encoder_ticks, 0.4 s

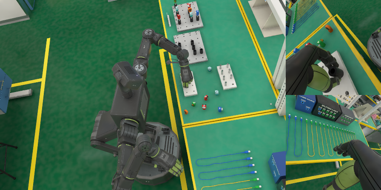R joints 141 81 -84 116 -88 115 -131, 317 -402 332, 0 0 -100, 94 -34 0, 96, tips 15 -12 123, 21 106 124, 4 106 125, -13 107 122, -28 104 102. L joints 80 90 -83 126 114 -60 -48, 319 277 45, 0 0 -100, -25 97 0, 17, tips 16 -32 124, 24 -64 125, 6 -64 125, -10 -40 60, -21 -39 55. Torso joints 280. Camera 519 -871 1750, -24 51 -83, 97 15 -19
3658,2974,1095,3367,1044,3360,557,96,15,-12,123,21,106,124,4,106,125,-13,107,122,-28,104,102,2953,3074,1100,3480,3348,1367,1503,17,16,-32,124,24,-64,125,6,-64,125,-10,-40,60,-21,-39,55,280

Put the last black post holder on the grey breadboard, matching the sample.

3658,2974,1095,3367,1044,3360,557,96,15,-12,123,21,106,124,4,106,125,-13,107,122,-28,104,102,2977,3087,1134,3478,3378,1322,1516,2,17,-43,120,23,-57,123,6,-57,123,-10,-41,57,-21,-40,53,280
